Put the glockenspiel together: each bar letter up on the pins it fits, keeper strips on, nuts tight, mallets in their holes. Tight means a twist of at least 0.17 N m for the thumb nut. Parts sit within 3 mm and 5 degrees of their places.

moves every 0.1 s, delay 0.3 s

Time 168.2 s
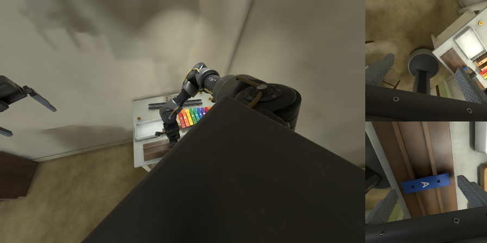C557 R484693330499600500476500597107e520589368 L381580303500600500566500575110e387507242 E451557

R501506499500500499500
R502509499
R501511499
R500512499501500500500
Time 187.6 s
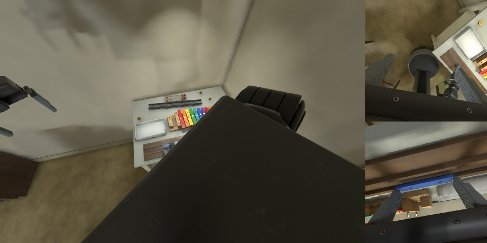C557 R480696331483570569403500475093e551640267 L381580303500600500566500575110e386507242 E451557

R499496500
R499493500500499500500
R500491500501497498500
R501492500502494496500
R501494500503490495500
R501495501504487493500
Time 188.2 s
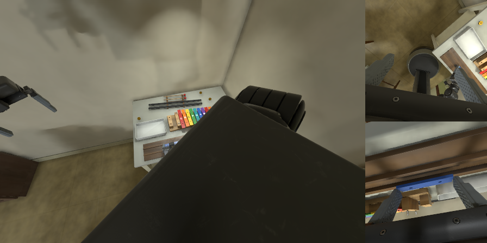C557 R480694331482571569403500475093e551640267 L381580303500600500566500575110e386507242 E451557

R501496501505485492500e515500515
R500496501505484491500
R500496501505483491500
R500496501505483491500
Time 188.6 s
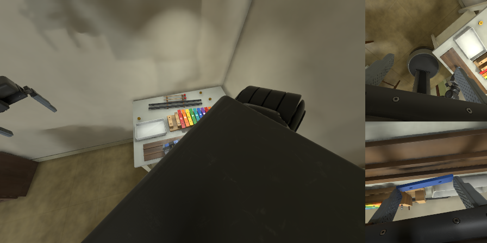C557 R480692332479569569408508463093e555640269 L381580303500600500566500575110e386507242 E451557

R500495501506483491500
R500495501506483491500
R500495501505483491500
R500496501505483491500
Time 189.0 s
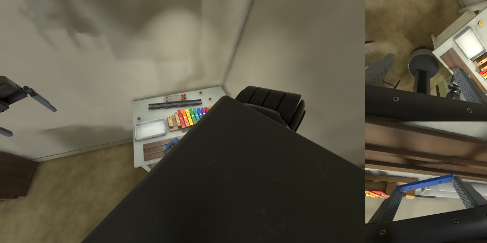C557 R480690332471568568421523443093e561639275 L381580303500600500566500575110e386507242 E451557

R500496500505483491500
R500496500506483491500
R500496500506483491500
R500496500505483491500
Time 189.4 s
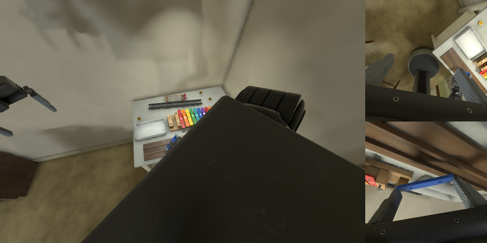C557 R480688332464567565441537429093e567638282 L381580303500600500566500575110e386507242 E451557

R501496500505483491500
R501496500506483491500
R501497501506483491500e510493524
R500497501507483492500e509492524
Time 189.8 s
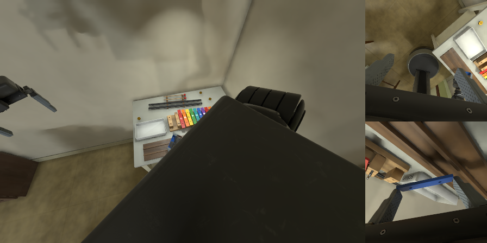C557 R480686332457567561465549420093e573636289 L381580303500600500566500575110e386507242 E451557

R500497501508483493500e510492521
R500497500510484494500e509492517
R500498500511484495500e509492517
R500498500511484495500
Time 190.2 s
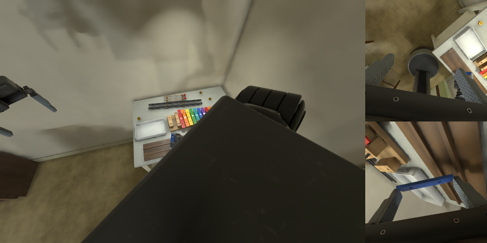C557 R480685332452568555492560420093e577633298 L381580303500600500566500575110e386507242 E451557

R500498500511484495500
R500498500511484496500
R501499500511484495500
R501499501511484495500
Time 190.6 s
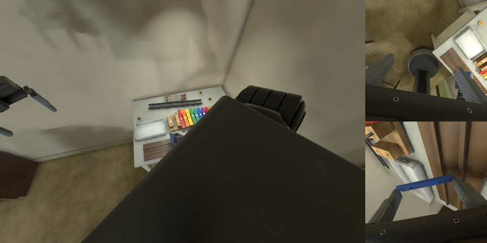C557 R480684333444564553515570431093e581630305 L381580303500600500566500575110e386507242 E451557

R501498500510484495500
R501498500510484495500
R500498500511483495500
R500499500511484496500
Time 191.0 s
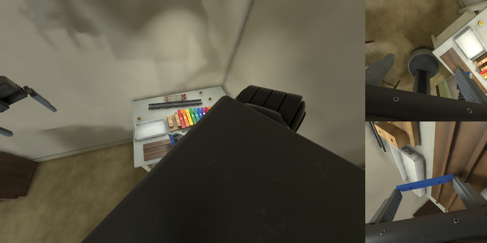C557 R480684333437560549534578448093e584626312 L381580303500600500566500575110e386507242 E451557

R501499500511484496500
R501498500511484495500
R501498500511484495500
R501498500511484495500
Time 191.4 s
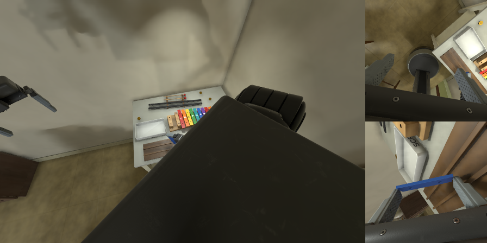C557 R481683333430558543549582470093e586622319 L381580303500600500566500575110e386507242 E451557

R501499499511484495500
R501499499511484495500
R501499499510484496500
R501500499510484496500
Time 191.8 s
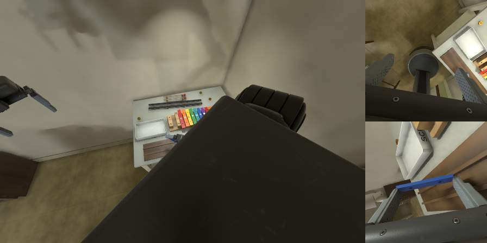C557 R481683333426557536558581493093e588618326 L381580303500600500566500575110e386507242 E451557

R501500499511484496500
R501500500512484496500
R501501500512484498500
R500503499513485500500
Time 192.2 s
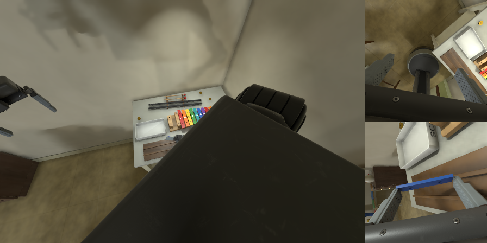C557 R481683332422557526562575522093e588613332 L381580303500600500566500575110e386507242 E451557

R501504499514485502500
R501504500513486503500
R501505500513485503500
R501505500514485503500
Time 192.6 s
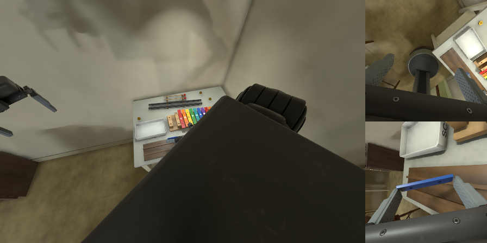C557 R482683332419555518556567549093e588610336 L381580303500600500566500575110e386507242 E451557

R501505500514486503500
R501505499513486503500
R501504499513486503500
R501504499513486502500
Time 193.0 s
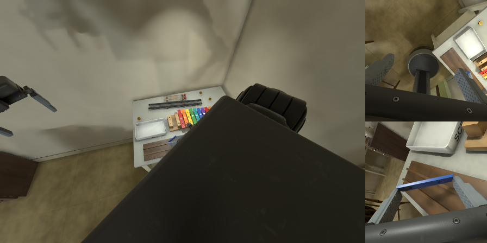C557 R482685332413549511541557572093e587609338 L381580303500600500566500575110e386507242 E451557

R501505499514485502500
R501505499514485503500
R501505499513485503500
R502505499513486503500
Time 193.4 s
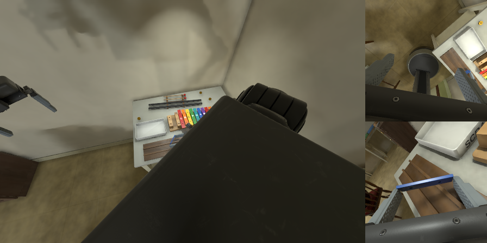C557 R482687332410544502523543588093e585609340 L381580303500600500566500575110e386507242 E451557

R502505499513486503500
R502506499513486503500
R501505499513487502500
R501505499511488502500
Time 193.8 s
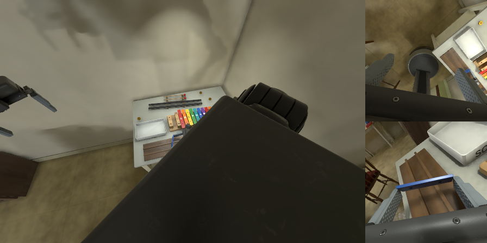C557 R483690331409541491501525597093e583609343 L381580303500600500566500575110e386507242 E451557

R501507500509490502500
R501510499506493501500
R501510499
R501508499501499500500
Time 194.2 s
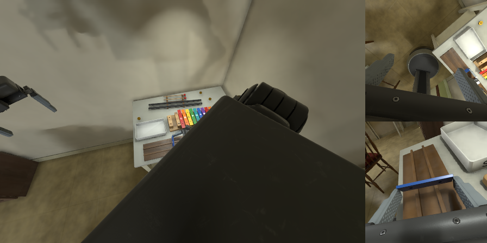C557 R484692331411541481482507598093e579608345 L381580303500600500566500575110e386507242 E451557

R500505500
hold
hold
hold
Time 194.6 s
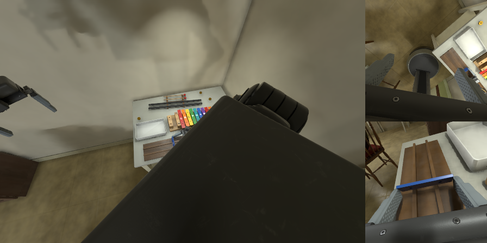C557 R484696331411541478476501597093e577610345 L381580303500600500566500575110e386507242 E451557

R500501500
R500502500
R500503499
R500502499
hold
